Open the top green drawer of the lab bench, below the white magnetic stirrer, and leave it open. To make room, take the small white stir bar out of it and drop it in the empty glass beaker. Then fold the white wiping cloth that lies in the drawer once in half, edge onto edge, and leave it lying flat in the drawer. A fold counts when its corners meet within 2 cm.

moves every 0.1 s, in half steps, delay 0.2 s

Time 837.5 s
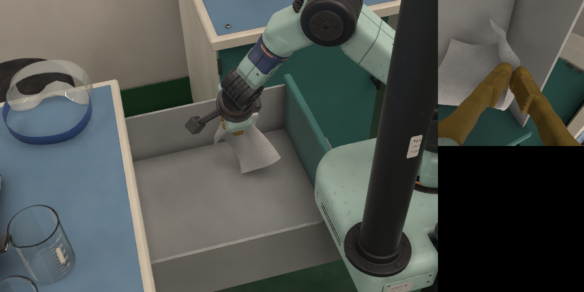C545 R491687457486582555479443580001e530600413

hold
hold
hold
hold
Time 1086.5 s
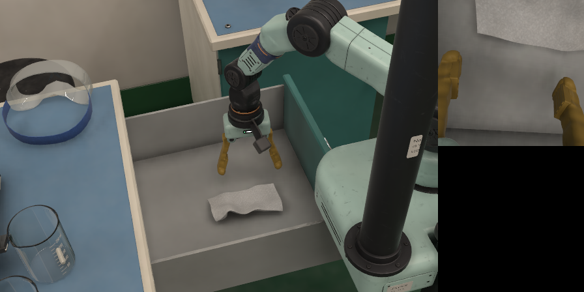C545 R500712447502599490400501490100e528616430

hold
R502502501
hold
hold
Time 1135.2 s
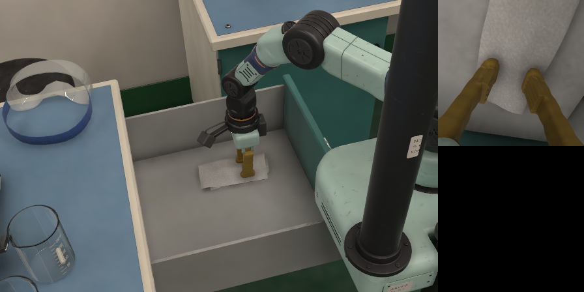C545 R498718454499600499478500598028e527623431

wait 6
R500504500
hold
hold
hold
hold
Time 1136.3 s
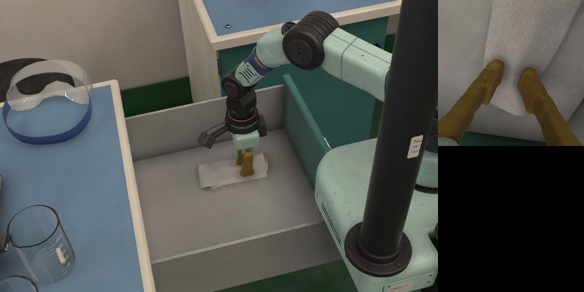C545 R498718454499600499478501598018e527624431

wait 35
R499502502500500500495
hold
R502504501500500500495
hold
hold
hold
hold
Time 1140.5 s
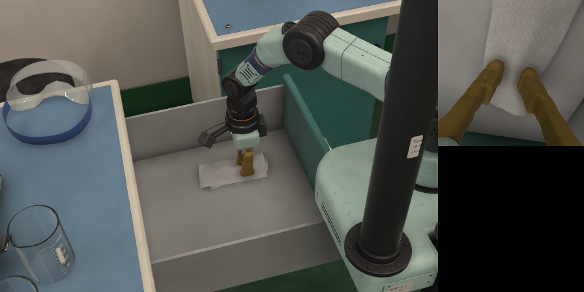C545 R498718454499600499478501598015e527624431

hold
R500504500500500500493
hold
hold
R499502502
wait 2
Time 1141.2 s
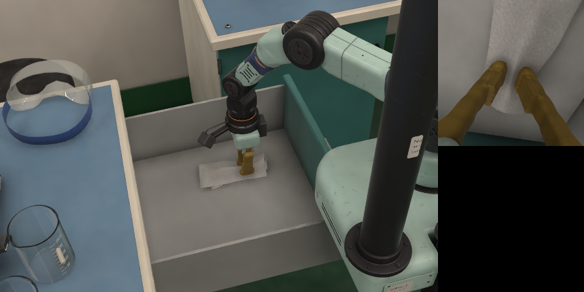C545 R498718454499600499478501598008e527624431

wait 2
R502500501
R501496503
R501494503
R500492500500500500496
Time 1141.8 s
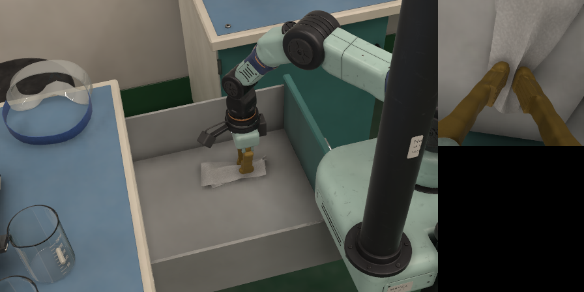C545 R498718454499600499478501598007e527623431

R500490500
R500488500
R501488498
R499490497
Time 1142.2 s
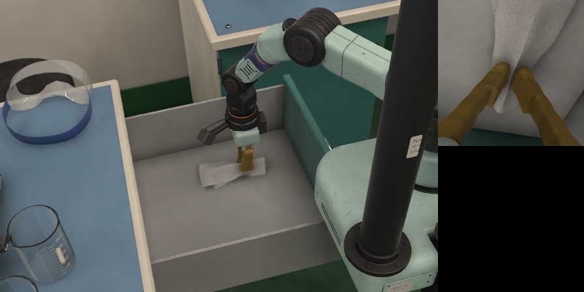C545 R498716454499600499478501598005e527622431

R498490499500500500505
R500490500
R500490500
R500492500500500500497
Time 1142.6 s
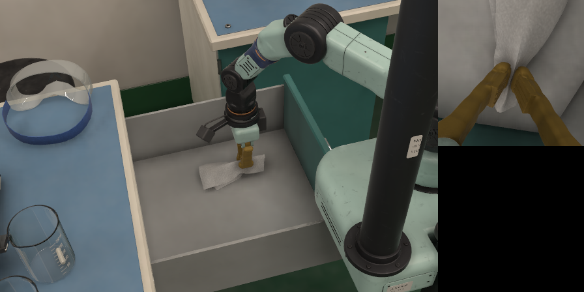C545 R498714454499600499478501598004e528620431

hold
hold
hold
R500500500500500500508
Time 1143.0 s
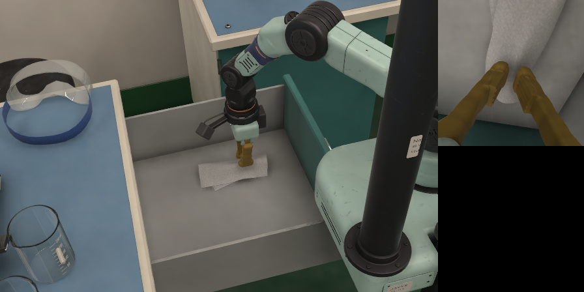C545 R498712454499600499478500598008e528619430

hold
hold
hold
R500496500
R500494500
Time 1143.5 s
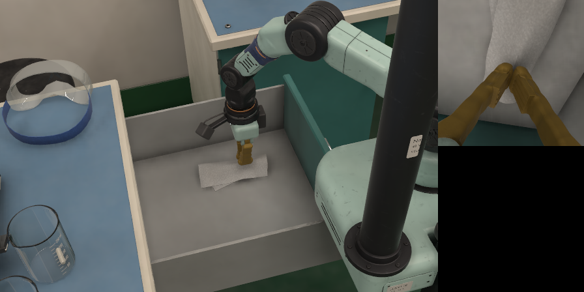C545 R498712454499600499478500598003e528619430

R501492498
R501492498
R500492500
R502492501
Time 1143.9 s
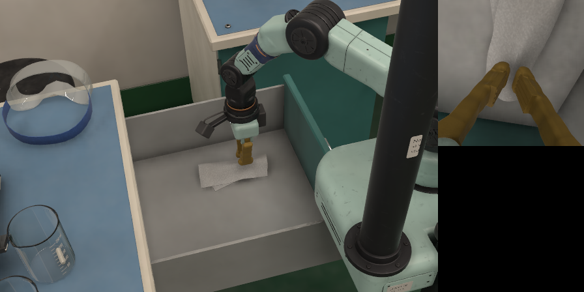C545 R498711454499600499478500598006e528618430

hold
R500498500
hold
hold
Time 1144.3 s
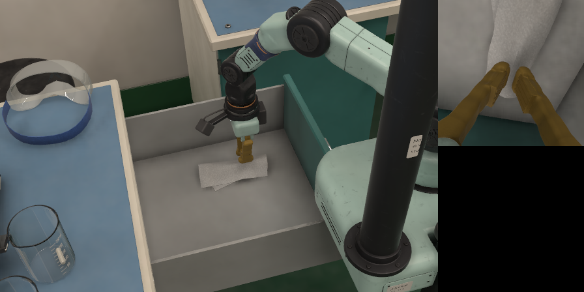C545 R498709454499600499478500598006e528617430

hold
R502502501500500500540
R503504504500500500540
R505504504500500500540
R504504502500502500540
R504506500500502500540
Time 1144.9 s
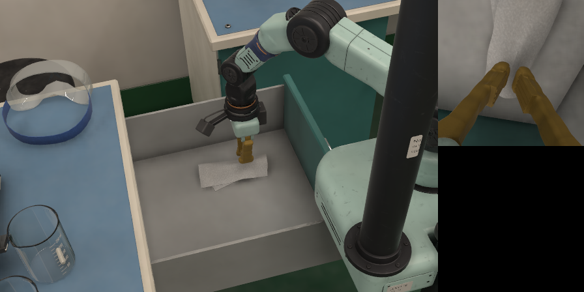C545 R498710454499600499478501598006e528617430

R504508500500500500540
R506508501500500500519
R506510501
R504510500
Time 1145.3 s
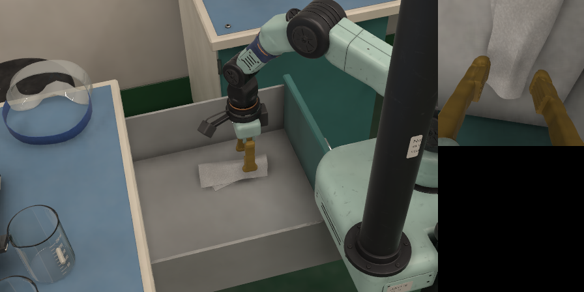C545 R499711454499600499479501598046e528618431

R504508502
R504508502
R501510503
R501512503
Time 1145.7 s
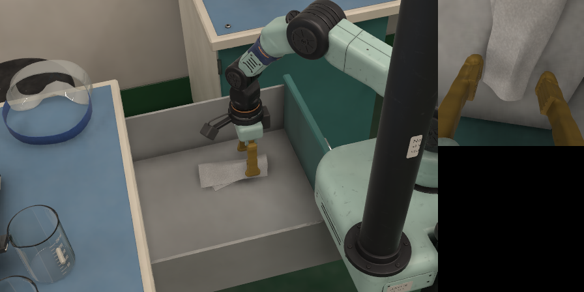C545 R500713454499600499479501598060e528619431

R502514501
R500514500
R498512499
R498508499
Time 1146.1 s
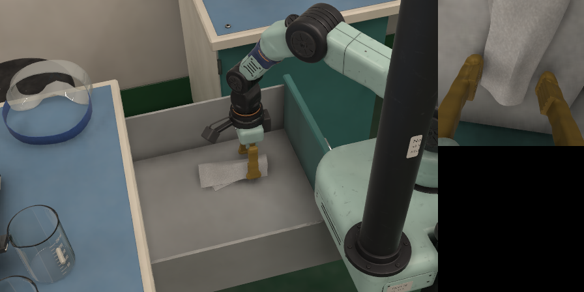C545 R501716455499600499479501598060e528621432

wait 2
R500500500500500500488
hold
R502498501
hold
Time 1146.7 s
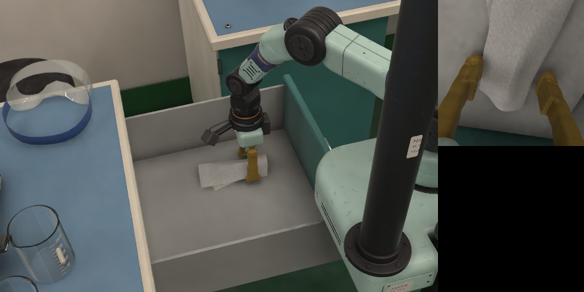C545 R500718455499600499479501598060e528622432

hold
hold
R500500500500500500489
hold
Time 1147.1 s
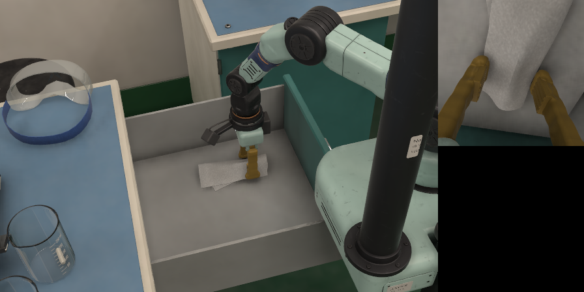C545 R500717455499600499479501598048e528622432

R500498500
hold
hold
R500500500500500500490
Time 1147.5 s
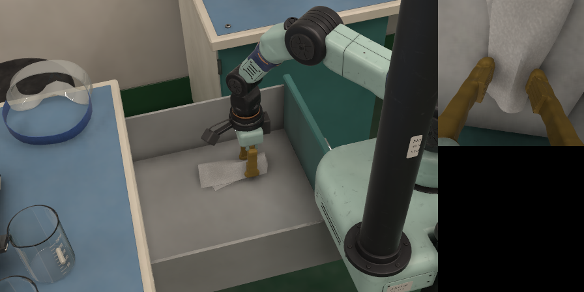C545 R500717455499600499479501598037e528622432

hold
R501500498
hold
hold
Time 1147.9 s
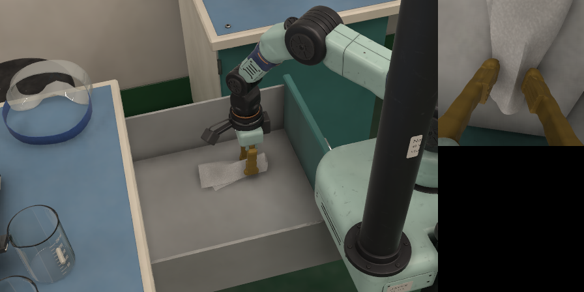C545 R500717455499600499479501598027e528622432

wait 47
R500498500500500500519
R503496499501498503529
R503494499
R503492499500500500500
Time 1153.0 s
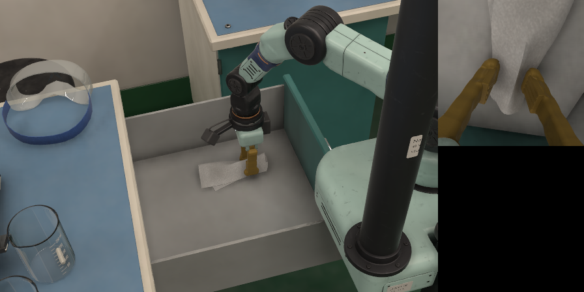C545 R500717455499600499479501598027e528622432

R500488500
R497484501
R498480499
R498478499
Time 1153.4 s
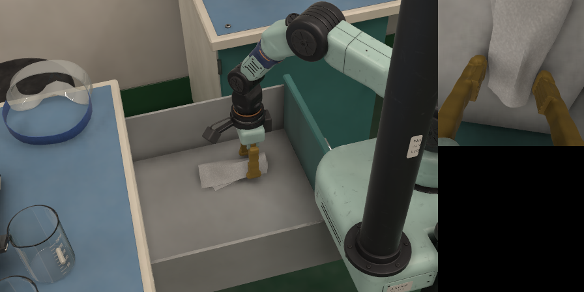C545 R501715454498600500478500598056e528620431

R499480497
R496482498
R492486498
R487490498
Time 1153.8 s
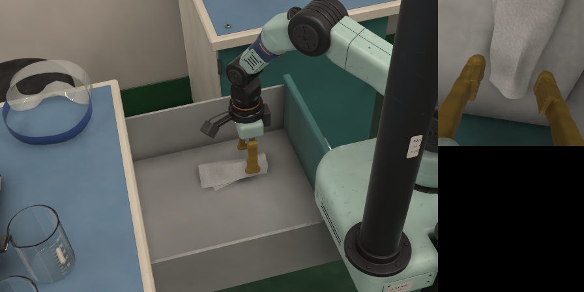C545 R500711454499600500478500598056e529617431

R484494497
R482496496
R481496498
R483496499
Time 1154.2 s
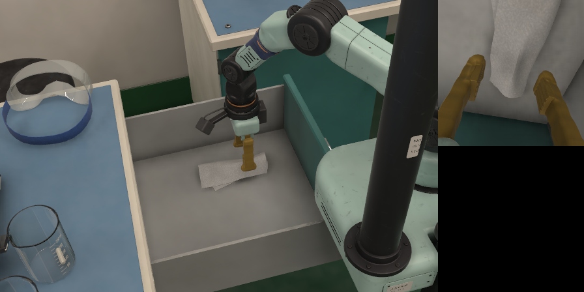C545 R498709454499600500478500598056e528616430

R483496499
R484496497
R488498497
hold
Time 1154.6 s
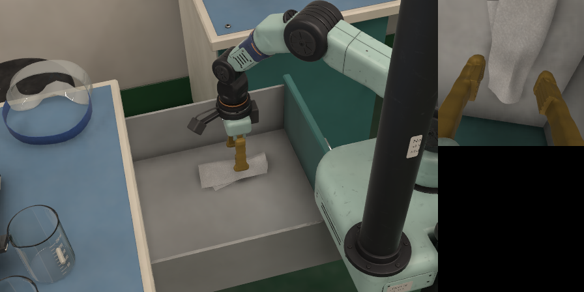C545 R494708453499600500478500598056e527618429

hold
hold
R504500502500500500514
R508504502
R510506502498500499500
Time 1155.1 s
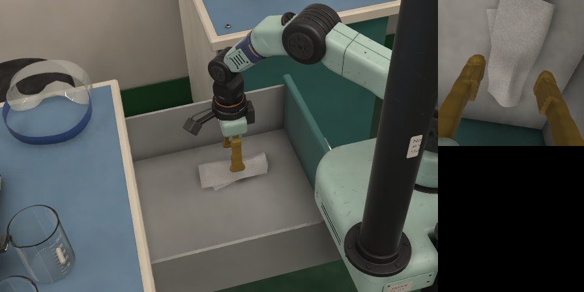C545 R493708453499600500478500598056e526619428

R510506502
R510506502497500501500
R510506502497500501500
R510506502498500499500
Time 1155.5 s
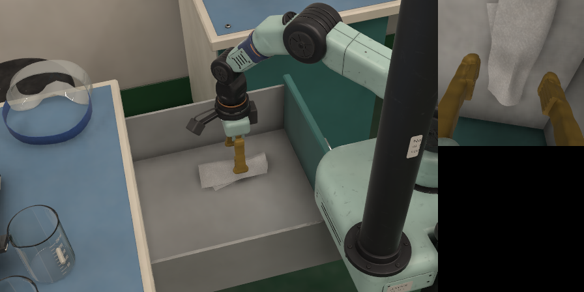C545 R494709453499600499478501598070e527619429

R510508502498500499500
R510508502498500499500
R510506502498500499500
R511508501498500499500
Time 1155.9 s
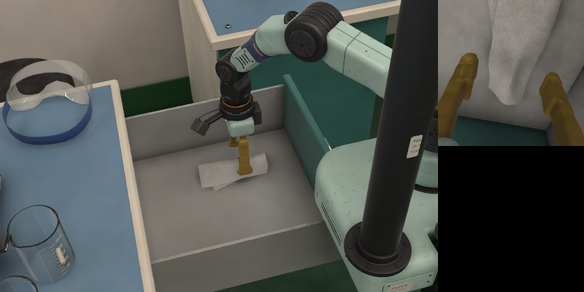C545 R496710454499600497478503598070e528619430

R508508502498500499500
R508510502498500499500
R506510501498500499500
R506510501
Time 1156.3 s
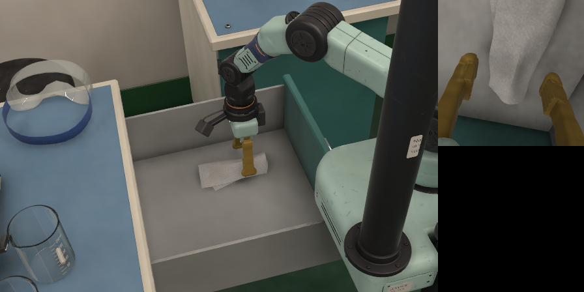C545 R498712454499600496478504598070e528620431

R504508502
R504510502
R504512502
R502510501
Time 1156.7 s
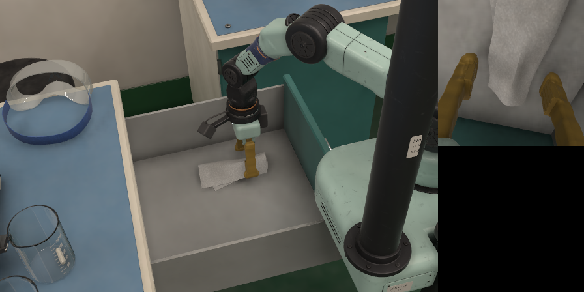C545 R499714454500600495478505597070e528622432

R500506500
R500506500
R500506500
R500506500
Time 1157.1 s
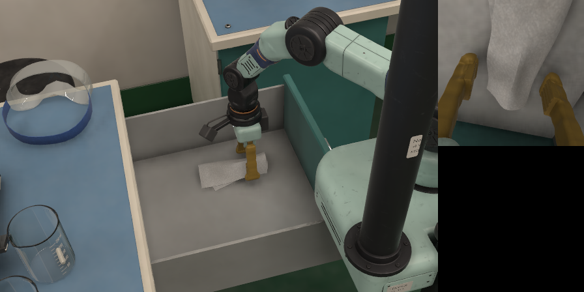C545 R500716455500600495478505597070e528623433

R500506500
hold
R500502500
hold
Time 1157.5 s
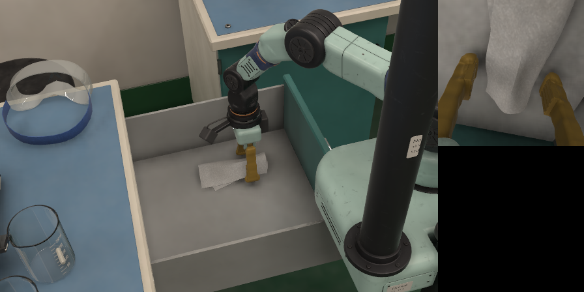C545 R500717455500600495478505597070e528624433

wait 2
R499500502498500499492
R501500503496500500484
R501500503
R502500501498500499476
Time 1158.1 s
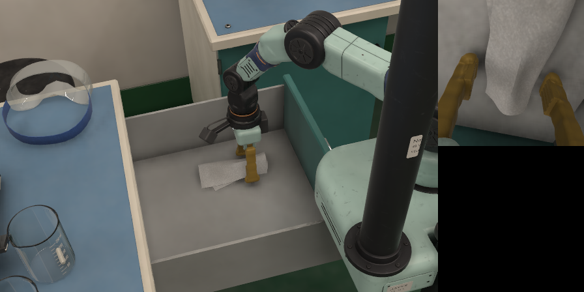C545 R499718455500600494478506597070e528625433

R500500500498500499500
R499500502498500499478
R499498502498500499500
R500498500496500500490
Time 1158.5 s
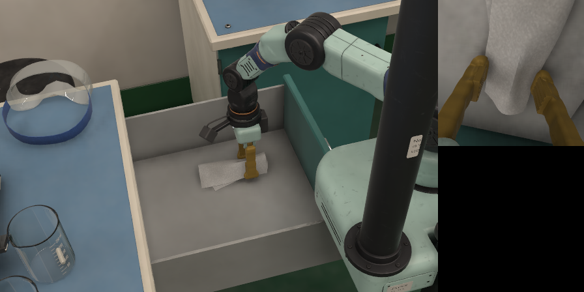C545 R500718455500600492478508597046e528626433

R500498500496500500490
R499500502496500498491
R499500502498500499500
R502500501500500500493
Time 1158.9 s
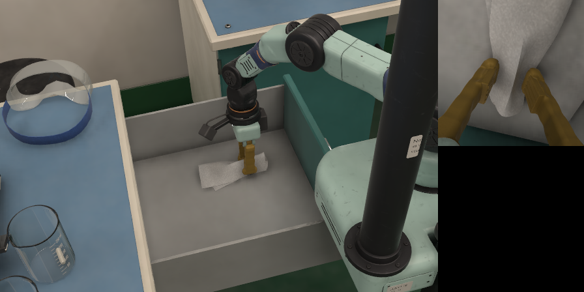C545 R499717455501599490478510597028e528627434

hold
R499500502500500500494
R499500502
R502500501498500499500
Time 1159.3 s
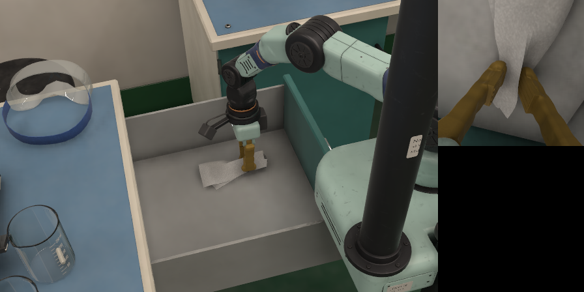C545 R499717455501599489478511597013e528628434

hold
hold
hold
R500496500507500499500
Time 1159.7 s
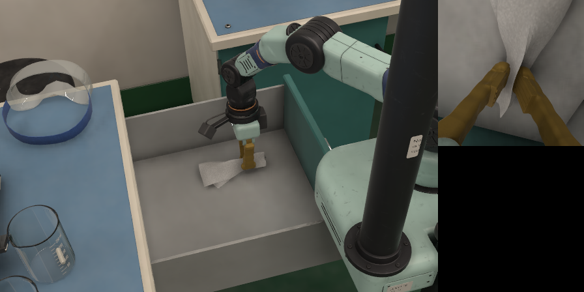C545 R500717456502599488478512597006e528628434

R498492499513500495500
R499490497514500493500
R499490497514500493500
R499488497511500492500
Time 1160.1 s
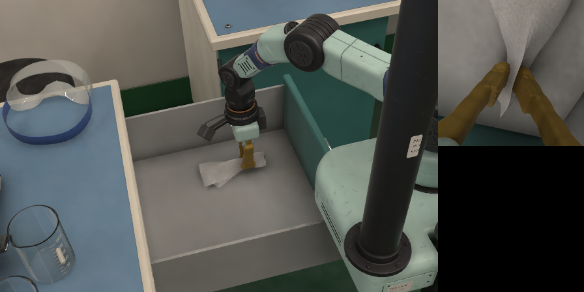C545 R499716455504600494479506597006e528626433

R497488496508500493500
R495488496504500491500
R497488496502500490500
R498490495501500489500
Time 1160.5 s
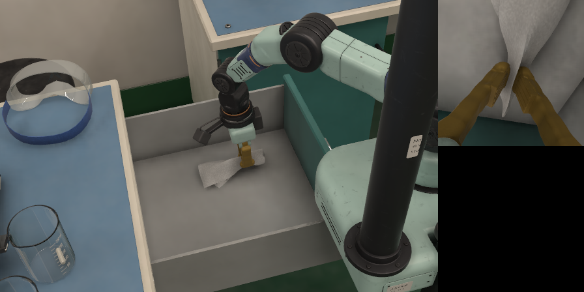C545 R499714455509600502479500598006e526624430

R498490495500500491500
R498490495502500492500
R500490496502500492500
R501492498501500494500
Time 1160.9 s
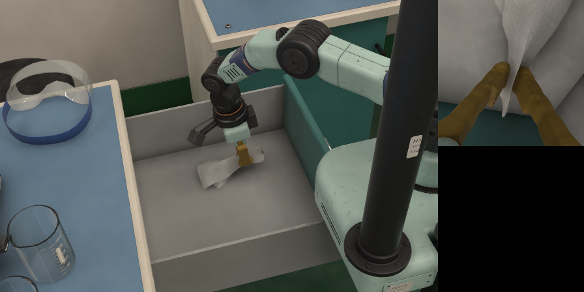C545 R498711454516599503479501598006e524625428

hold
R500500500
hold
hold
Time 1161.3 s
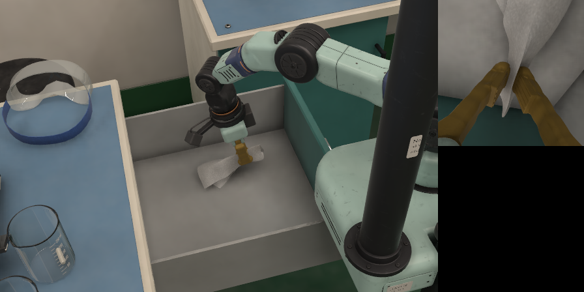C545 R498710453519598503479501598006e523626427

R498492499498500504500
R499482497497500507500
R501478498496500509500
R501478498496500509500
R502480496494500508500
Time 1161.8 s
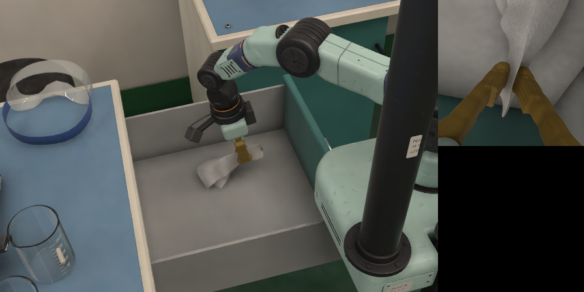C545 R498708453516599502479502598006e524624427

R503480495493500506500
R503482493493502506500
R502484490490502506500
R501484489490500506500
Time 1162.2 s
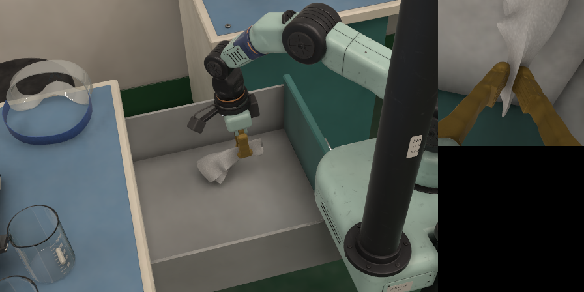C545 R498704452511599498479505598006e526618428

R501484489489500504500
R502484492489500504500
R503484493489500504500
hold
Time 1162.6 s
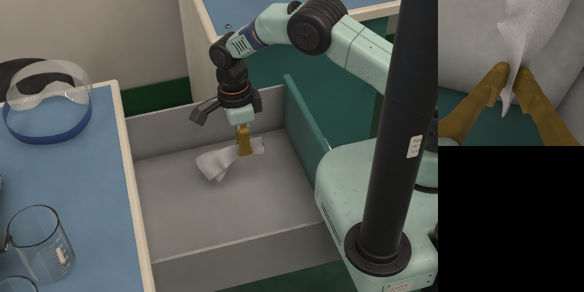C545 R498700450507599491479511597006e528615429

R501496498497500501500
hold
hold
R500500500
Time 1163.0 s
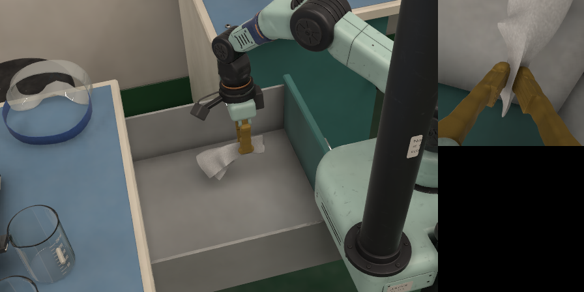C545 R499699449505599487479514597006e529614429

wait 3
R502500490494500499500
R506500478489500499500
R506500474487502500500
R504500473485502499500
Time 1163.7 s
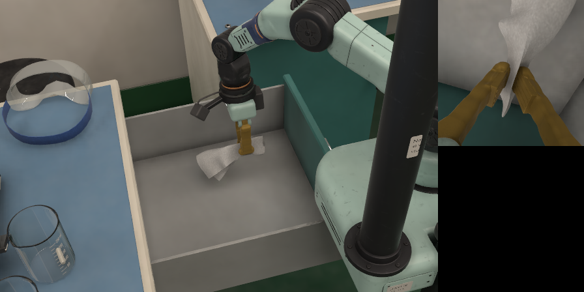C545 R499699448505599484479517596006e529614430

R506500474486500498500
R506500474486500498500
R507500472485500499500
R506500474485500499500
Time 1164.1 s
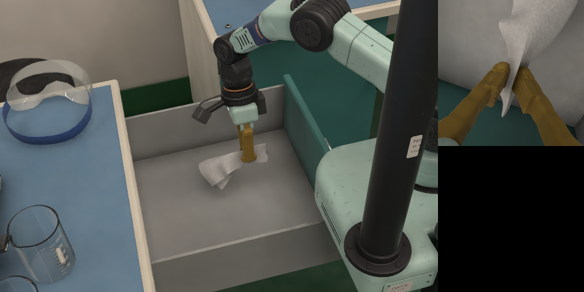C545 R500699442506596475480526594005e529614430

R507502472486502498500
R505502471486502498500
R505502471485500499500
R506502474485500499500
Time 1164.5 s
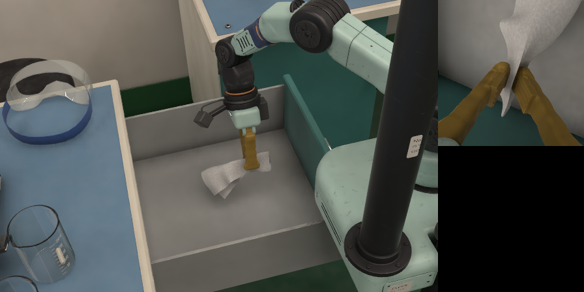C545 R501699437507593465481536591005e529615430

R508500475486500498500
R507500472486500498500
R507502472486500498500
R506504474485500499500
